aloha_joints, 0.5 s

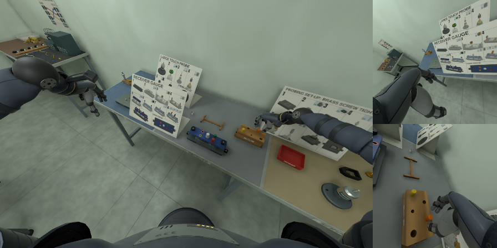R joints 65 66 -86 74 102 -34 -25, 586 -442 98, 0 0 -100, 92 39 0, 29, tips 15 25 124, 24 69 126, 6 69 125, -10 40 66, -22 39 60. L joints 79 75 -66 116 65 -78 50, 519 359 333, 0 0 -100, -99 -17 0, 73, tips 15 -3 125, 24 -91 126, 6 -91 126, -10 -40 66, -21 -39 59. Torso joints 822. Base. Head 0 50. Camera 128 0 679, 64 0 -77, 0 -100 0
[1.372, 1.316, -1.160, 2.032, 1.132, -1.367, 0.881, 0.76, 0.015, -0.003, 0.125, 0.024, -0.091, 0.126, 0.006, -0.091, 0.126, -0.010, -0.040, 0.066, -0.021, -0.039, 0.059, 1.131, 1.152, -1.508, 1.287, 1.775, -0.585, -0.440, 0.31, 0.015, 0.025, 0.124, 0.024, 0.069, 0.126, 0.006, 0.069, 0.125, -0.010, 0.040, 0.066, -0.022, 0.039, 0.060, 0.822, 0.000, 0.000, 0.000, -0.001, 0.871]

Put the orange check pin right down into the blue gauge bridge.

[1.372, 1.316, -1.160, 2.032, 1.132, -1.367, 0.881, 0.76, 0.015, -0.003, 0.125, 0.024, -0.092, 0.126, 0.006, -0.092, 0.126, -0.010, -0.040, 0.066, -0.021, -0.039, 0.059, 1.097, 1.131, -1.500, 1.253, 1.795, -0.562, -0.476, 0.29, 0.015, 0.027, 0.124, 0.024, 0.067, 0.126, 0.006, 0.067, 0.125, -0.010, 0.040, 0.066, -0.022, 0.039, 0.060, 0.822, 0.000, 0.000, 0.000, 0.000, 0.871]
